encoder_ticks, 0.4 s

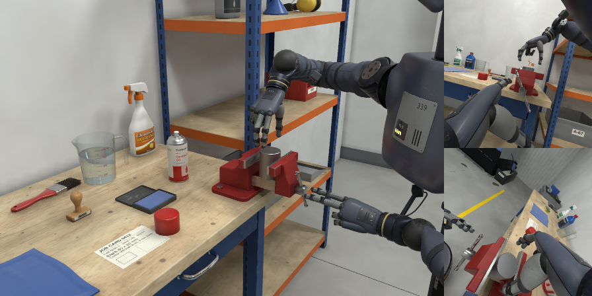R joints 38 81 -24 137 90 -68 8, 383 -240 1080, 0 0 -100, 71 70 0, 86, tips 15 -3 124, 24 97 126, 6 97 125, -10 40 66, -21 39 59. L joints 16 37 -94 129 -69 -40 134, 230 -95 922, 8 -89 -45, -87 15 -46, 96, tips 15 12 123, 26 -138 103, 4 -146 109, -9 -33 67, -20 -34 63. Torso joints 730. Camera 692 804 1458, -15 -92 -35, -99 17 -1
2478,2968,1774,3607,3076,1273,2142,86,15,-3,124,24,97,126,6,97,125,-10,40,66,-21,39,59,2226,2475,981,3513,1261,1593,3573,96,15,12,123,26,-138,103,4,-146,109,-9,-33,67,-20,-34,63,730

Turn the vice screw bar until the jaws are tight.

2448,2981,1763,3612,3054,1307,2138,86,15,-3,124,24,97,125,6,97,125,-10,40,67,-21,39,59,2229,2440,989,3508,1318,1564,3524,96,15,12,123,26,-138,103,4,-146,109,-10,-33,68,-18,-34,63,730
